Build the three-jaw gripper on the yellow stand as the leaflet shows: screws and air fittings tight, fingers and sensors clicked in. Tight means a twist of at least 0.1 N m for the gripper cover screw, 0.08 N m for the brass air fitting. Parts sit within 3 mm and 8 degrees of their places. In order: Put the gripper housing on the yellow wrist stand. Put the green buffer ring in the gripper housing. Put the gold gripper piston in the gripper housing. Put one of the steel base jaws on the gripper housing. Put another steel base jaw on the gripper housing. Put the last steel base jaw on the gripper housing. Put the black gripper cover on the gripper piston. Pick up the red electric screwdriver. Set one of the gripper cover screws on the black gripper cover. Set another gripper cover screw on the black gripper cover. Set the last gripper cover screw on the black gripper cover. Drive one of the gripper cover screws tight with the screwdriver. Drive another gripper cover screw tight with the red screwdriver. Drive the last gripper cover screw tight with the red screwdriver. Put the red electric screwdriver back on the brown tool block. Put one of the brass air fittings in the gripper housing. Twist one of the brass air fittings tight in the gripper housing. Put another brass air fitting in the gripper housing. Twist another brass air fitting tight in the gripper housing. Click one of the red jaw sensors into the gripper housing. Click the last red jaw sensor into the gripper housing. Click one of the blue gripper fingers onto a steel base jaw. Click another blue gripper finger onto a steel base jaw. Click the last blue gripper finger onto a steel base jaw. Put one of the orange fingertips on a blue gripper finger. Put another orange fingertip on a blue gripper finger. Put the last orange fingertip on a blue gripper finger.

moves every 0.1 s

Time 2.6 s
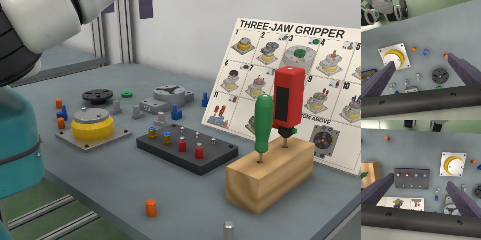C522 R475528450499600502437498578128e512487391 L409542506500600503436498577128e335480494

hold
B500500498
B500500494
B500500488
B500500481
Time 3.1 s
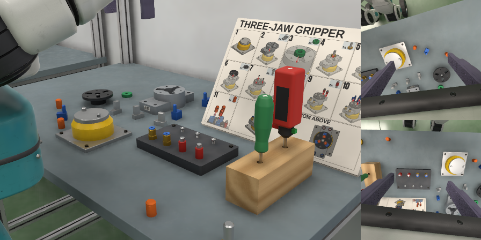C522 R477528448499600502439498579128e512487389 L412542505500600503438498578128e337480496

B500500475
L501500500 B500500469
B500500463
R501500499 B500500457
B500500452
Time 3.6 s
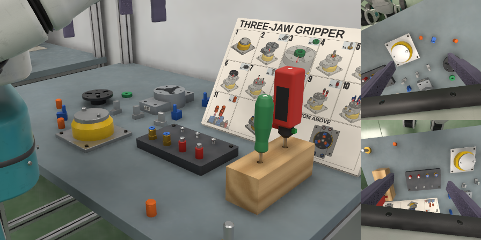C522 R485528438499600502451498587128e511488375 L428542504501600502449498586128e352480504

B500500448
B500500443
B500500438
L501500499 B500500434
B500500430
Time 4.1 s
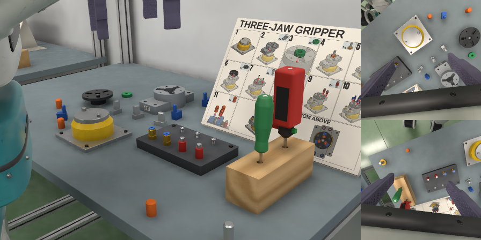C522 R494528418500600502472498596128e506488352 L455542495501600502470498595128e379479513

B500500426
B500500424
B500500422
B500500419
B500500417
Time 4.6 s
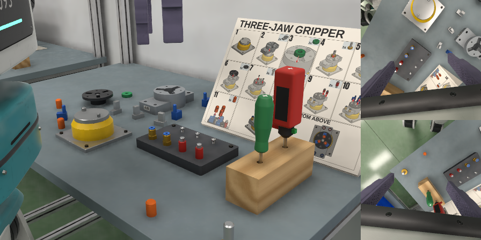C522 R499528391500600502502498600128e491488325 L484542476502600502500498600128e417479515

B500500416
B500500416
B500500415
B500500415
B500500416
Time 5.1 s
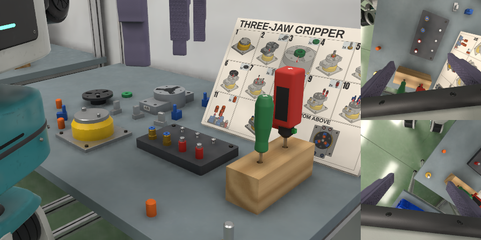C522 R496528361501600502533498594128e467488301 L509542447502600501532498595128e457479505

B500500418
B500500419
B500500421
B500500423
B500500427
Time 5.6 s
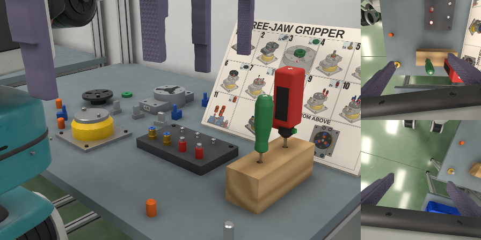C522 R484528336502600502560498580128e438488286 L521542413502600501559498581128e490479485

B500500430
B500500433
B500500437
B500500442
B500500447
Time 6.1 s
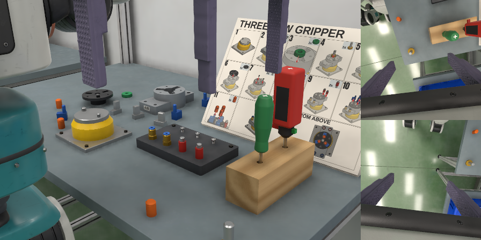C522 R469528319502600501577498563128e412488282 L524542385502600500576498565128e511479461

B500500452
L500500501 B500500457
B500500463
B500500469
B500500475
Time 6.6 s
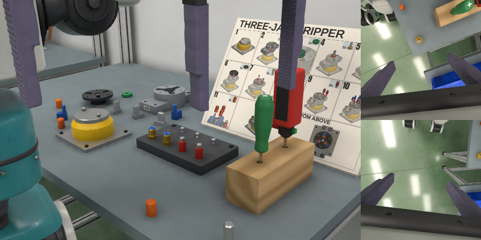C522 R459528310502600501586498551128e395488282 L523542368503600500585498553128e522479444

B500500481
R501500501 B500500487
L501500501 B500500493
hold
B498500500
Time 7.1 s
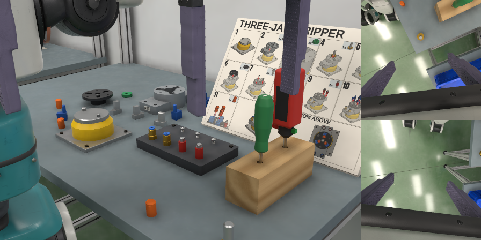C522 R456528309502600501587498548128e391488283 L522542365502600499587498550128e524480439

B496500500
B494500500
B492500500
B491500500
B491500500
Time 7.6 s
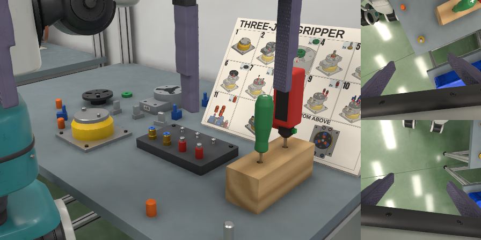C522 R454528312502600501587498548128e390487286 L520542368502600499586498550128e522480442

B490500500
B490500500
B491500500
B493500500
B495500500
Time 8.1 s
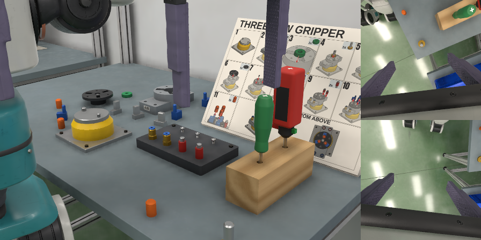C522 R452528317502600501587498548128e387487290 L518542372503600499586498550128e520480447

B496500500
hold
hold
hold
hold
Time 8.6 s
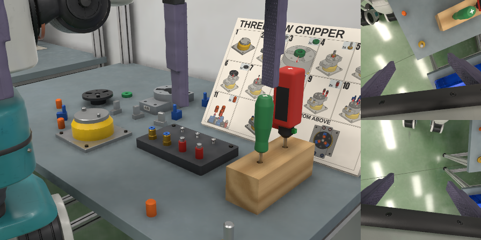C522 R452528317502600501587498548128e387487291 L518542373502600499586498550128e519480447

hold
hold
hold
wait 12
B500500506
B500500520
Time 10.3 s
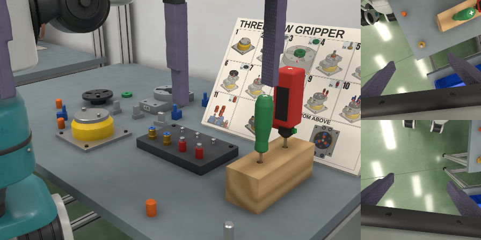C522 R453528318502600501587498550128e387487291 L518542374503600499586498551128e519480448

B500500538
R501500501 L501500502 B500500553
B500500561
R501500501 B500500564
B500500561
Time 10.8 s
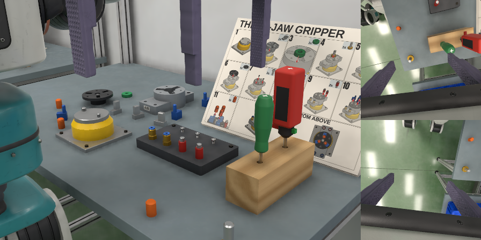C522 R468528330502600501574498567128e408488290 L520542400503600500573498568128e507480470

B500500552
B500500538
R499500499 B500500521
L500500499 B496500506
L500500498 B485500499
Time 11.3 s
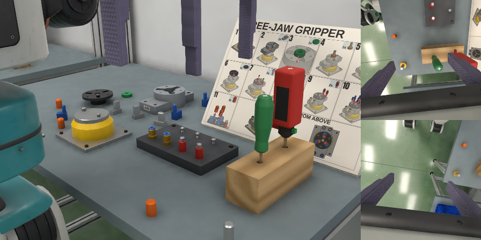C522 R473528338501600501568498574128e420487292 L518543411502600500566498575128e496480483

B469500499
B455500500
B447500500
B445500500
R500500499 B450500500
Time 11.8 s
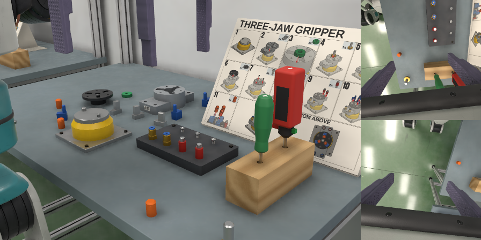C522 R454528355502600501568498574128e403488308 L499542429503600500566498575128e479480498

B459500500
B473500500
hold
B500500504
B502500511
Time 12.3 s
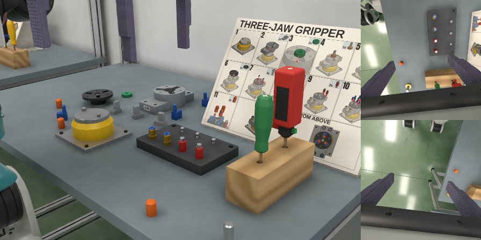C522 R448528362502600501567498574128e394487316 L492543436503600500566498575128e470480507

B501500520
B500500528
R500500501 L499500501 B499500535
B499500542
L500500501 B500500549
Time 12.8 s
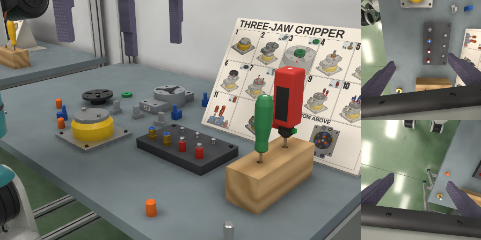C522 R454528372502600502557498582128e406488319 L489542451503600500555498583128e459480517

R500500501 B500500556
B500500561
L500500501 B500500566
B500500571
B500500575
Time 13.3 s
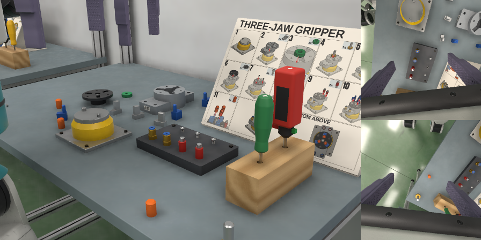C522 R464528393501600502535498594128e429488329 L478542478502600501533498594128e434480535

B500500578
B500500580
R500500501 B500500581
B500500582
B500500582
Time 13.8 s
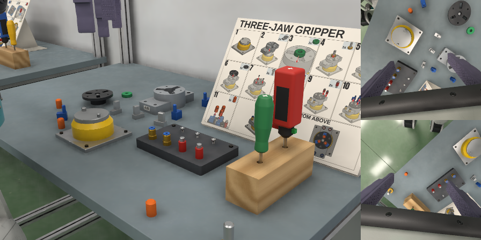C522 R468528422500600502505498600128e454487350 L455542507502600501503498600128e396480547

B500500581
B500500580
B500500577
B500500574
B500500570
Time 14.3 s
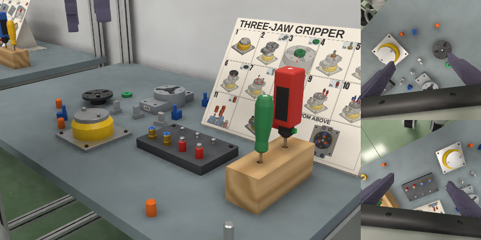C522 R463528449500600502475498597128e471487377 L426542527502600502474498596128e358481548

B500500565
B500500559
R500500499 B500500553
B500500547
B500500540
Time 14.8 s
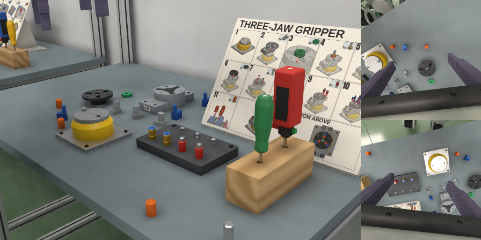C522 R456528466500600502456498590128e478487398 L403542535501600502454498589128e331480541

R501500500 B500500533
L501500499 B500500525
B500500517
R501500499 L501500500 B500500509
B504500503
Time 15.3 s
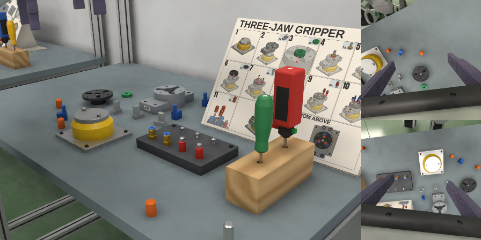C522 R452528472499600502450498586128e480488407 L395542537501600502448498585128e321480537

B515500500
B526500500
B528500500
B518500500
hold
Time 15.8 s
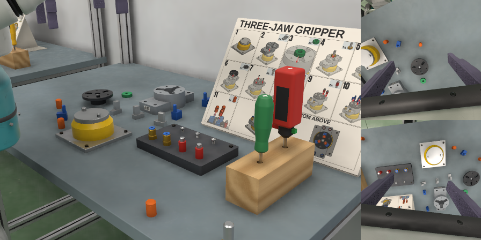C522 R463528477499600502450498587128e489488412 L406543542500600502448498585128e330480542

hold
hold
hold
hold
hold
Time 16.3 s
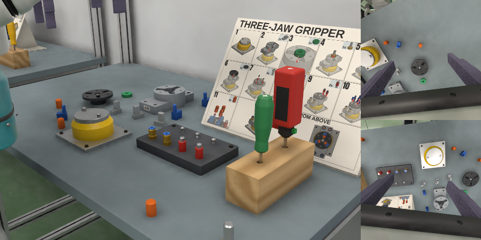C522 R461528477499600502450498586128e489488412 L404542542501600502448498585128e330480542

R503500500501500499460
R508502500501499499460e501495493
R516504500502499498460e502491488
R523505500503499496500e503490483
R531506501504498494460e505493481
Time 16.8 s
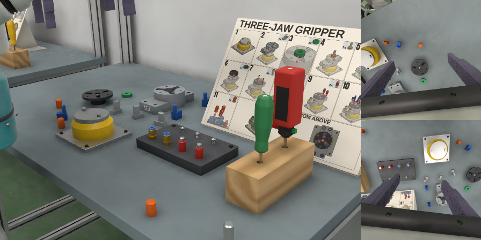C522 R470530477504600506448497586090e489485407 L404542542501600502448498585128e330480542

R538507502505497493460e508499481
R542508501506497493460e510506480
R544509500506497493473e511510479
R544509501506497492500e510510480
R543509503506497492500e509509482
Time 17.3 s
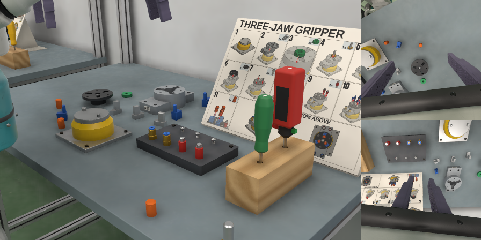C522 R493534477517597517443496582035e494487397 L404542542501600502448498585128e330480542

R543509504506497492500
R544508504506497492500
R542507503507497492500
R541506502507497492500
R541505502506497492500
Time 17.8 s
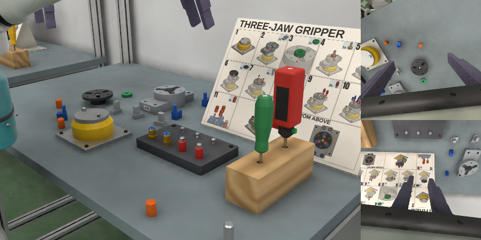C522 R516538478529591529437495578035e498494388 L404542542501600502448498585128e330480542

R542505503506497493500
R542506504506497493500
R543508503506497492500
R543510502506497492500
R543509502507497492500
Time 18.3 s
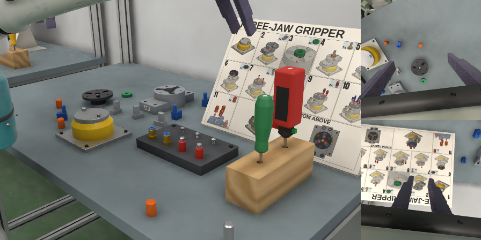C522 R539543479539583540432496573035e501502381 L404542542501600502448498585128e330480542

R542508501507497492500
R540506501506497493500
R533505501505498494500
R525505501504499495500
R516504501503499496500
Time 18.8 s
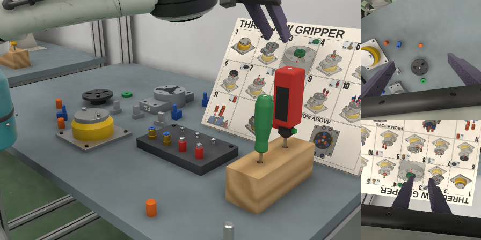C522 R557546479546574549429498570035e502509377 L404542542501600502448498585128e330480542

R510502500
R504501500
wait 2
R500500500
hold
L500500501
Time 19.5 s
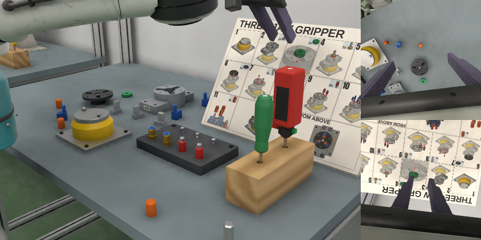C522 R559546479547573550428498570035e502510377 L404542542501600503448498585128e330480542

L501500504499498498500
L502500507498496497500
L503501511497494495500
L505502514496493494500
L505504517494492493500
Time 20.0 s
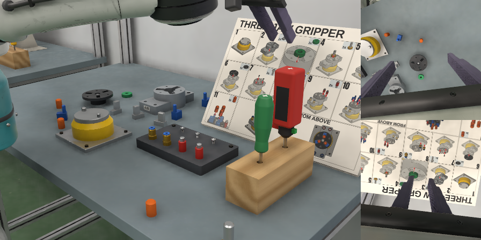C522 R559546479547573550428498570035e502510377 L406543547509600497440508580128e327486544

L506506520493490492500
L508509521492489492500
L510513522491489492500e498536511
L513517522490489492500e501543513
L517522520489490492500e507544513
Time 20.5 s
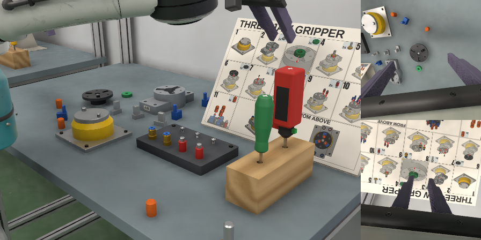C522 R559546479547573550428498570035e502510377 L411550559526595482429531563128e325505549

L522526517489491494500
Re499501500 L527529513488493496500e521544513
L532532508488495497500e528539513
Re500497499 L539533502489497498500e535536512
L544534495491498500500e542533511
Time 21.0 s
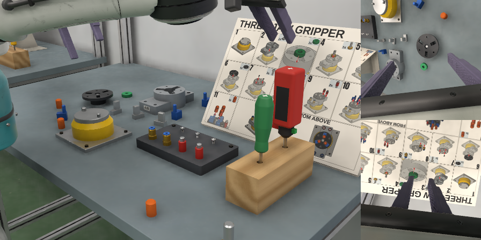C522 R559546479547573550428498570035e502510377 L429568563534587464425548546128e339528556

L549532490493500502500e548526509
L551528485495502504500e554520507
L552525480497504505500e557512504
L551521478500505506500e558505501
L549516478504506506500e558498497
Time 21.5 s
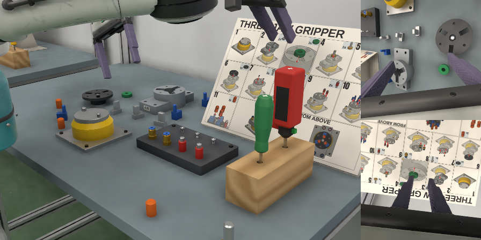C522 R559546479547573550429498570035e502509377 L456581552522587456424543548128e369538559

L546511479507506507500e557492494
L543506481509506507500e554486491
L539502485511506506500e550482489
L534497489513505505500e544479487
L530494493515504505500e539478484
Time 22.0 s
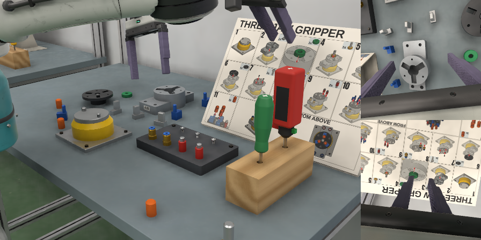C522 R559546479547573550429498570035e502509377 L478583543506596473426523563128e398530552

L527491496515503504500e535476484
L523489499514502503500e529479484
L519487501513502502500e524481486
L516487502511502502500e519482486
L512489503509501501500e515487489
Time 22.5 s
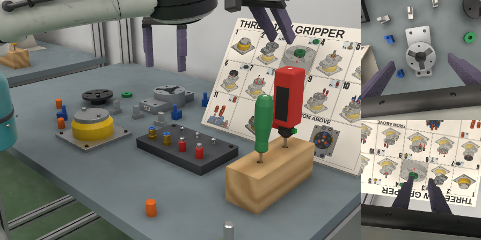C522 R559546479547573550428498570035e502510377 L489576543500600496428503570128e414519543

Re500497499 L510490502507500500500e510488491
L506495501505500500500
L503497501
L501498501501500500500
hold
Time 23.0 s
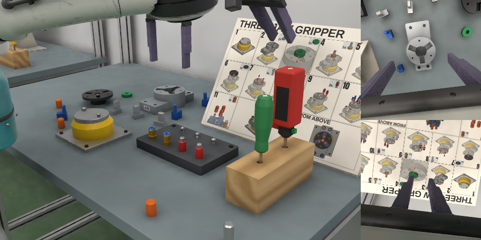C522 R559546479547573550428498570035e502509377 L491574543500600503428498570128e417515540

hold
hold
L499507499
L499515499
L500524500
L500530500
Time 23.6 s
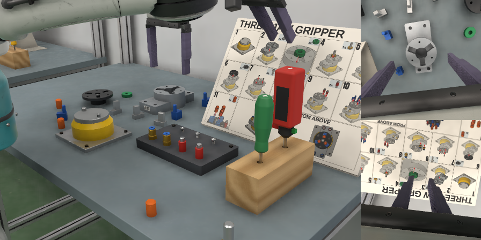C522 R559546479547573550428498570035e502509377 L491580543500600503428498570128e417518541

L500533499
L500532499
L500531500
L500530500e500511499
L500525500
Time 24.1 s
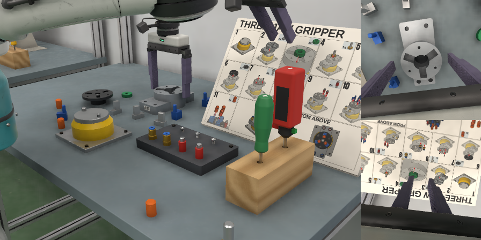C522 R559546479547573550428498570035e502509377 L491597543500600503428498570128e417526540

L500517500
L500509500
hold
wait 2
L500499500500500500460
L500499500500500500460
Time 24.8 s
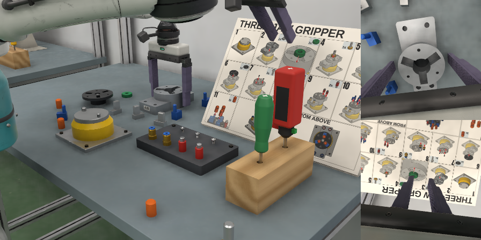C522 R559546479547573550428498570035e502509377 L491602543500600503428498570128e417528540

L500500500500500500460
L500500500500500500460
L500500500500500500460
L501500499500500500490
L501500499500500500490
L501500499500500500490
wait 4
L501497499
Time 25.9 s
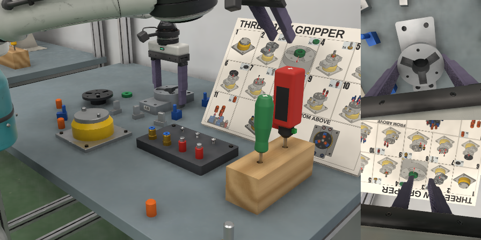C522 R559546479547573550428498570035e502509377 L491602543500600503428498570096e417528540

L500493498
L500485499
L499476500
L500467500
L500460497
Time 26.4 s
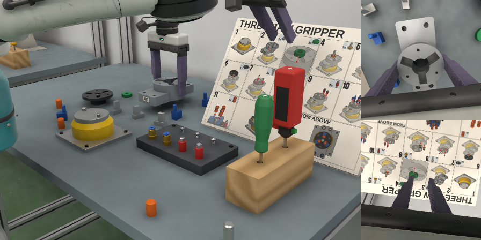C522 R559546480547573550428498570035e502509377 L491593543500600503428498570096e416525541

L496458493
L490462488
L483472482e486487512
L478480476e483491513
L474490471e482497512
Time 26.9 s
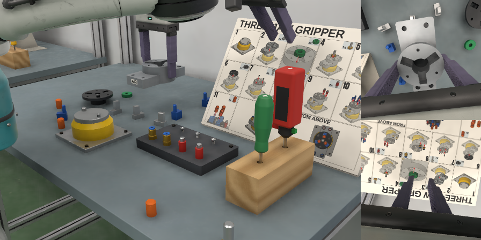C522 R559546480547573550428498570035e502509377 L483578534500600503428498569096e410518546

L474494468e484500511
L476496468e488501508
L478495468e492500505
L478497468e493500504
L477498467e494500503
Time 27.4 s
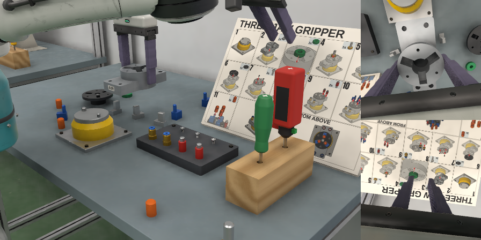C522 R559547479547573550428498570035e502509377 L469578517500600503428498569096e404519550

L475499468e495501503
L475498469e496501502
L476497469e499500501
L477496468e501497499
L476496467
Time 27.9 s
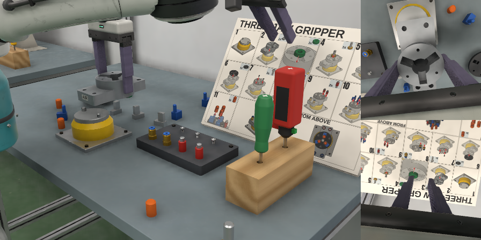C522 R559546480547573550428498570035e502509377 L456579500500600503428498569096e402519551

L476496467
L476498469
L479500472
L484503478
L488505485
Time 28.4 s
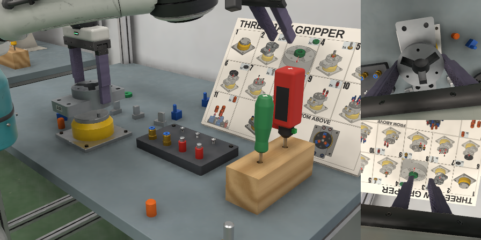C522 R559546479547573550428498570035e502509377 L445580486500600503428498569096e406520549

L494505493
L497503498
L499500500
hold
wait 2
L500498501
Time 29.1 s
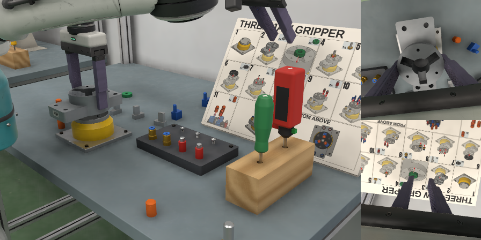C522 R559546479547573550428498570035e502509377 L444583485500600503428498570096e406522549

L500499502499500501500
L500499502
L500498501
L500498500
L500499500
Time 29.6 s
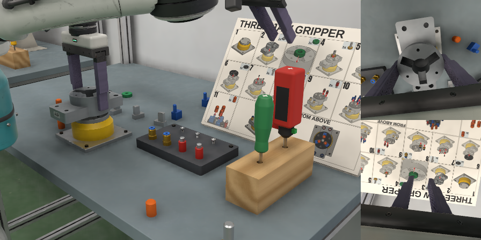C522 R559546479547573550428498570035e502509377 L444584486499600502428498570096e405523549

L500499500
L500500500
L499502500
L499502500
L499500501
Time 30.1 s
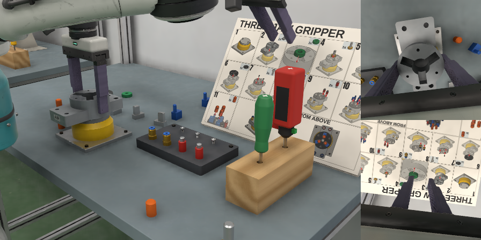C522 R559547479547573550428498570035e502509377 L444586486499600502428498569096e405524549

L499499501
L499499501
L499500501
L499501501
L499496500
L499496501
